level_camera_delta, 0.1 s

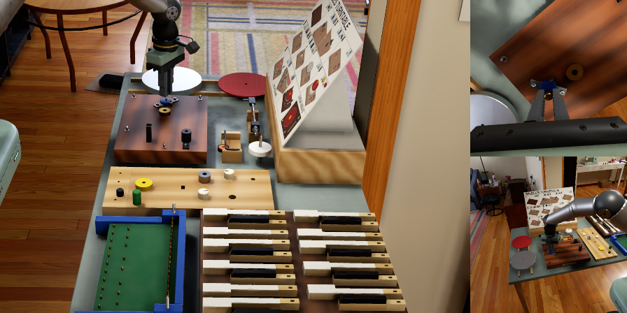R -144 825 1708, 0 100 0, -48 0 -88, 13. Base. Camera 1673, 2 51 86, 100 -5 0

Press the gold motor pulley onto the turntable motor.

R500501500500500500487 B500500500
